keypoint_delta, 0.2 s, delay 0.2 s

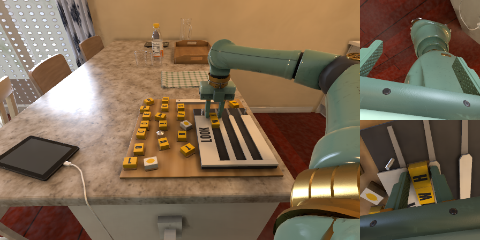R 121 359 529, -1 100 0, 100 1 2, 34. L -295 90 -60, 0 100 0, 71 0 71, 110. Base. Head -45 36. Camera 405, 0 59 81, 100 0 0

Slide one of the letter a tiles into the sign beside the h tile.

R500494500495499500504499499 L500500500 B500500500
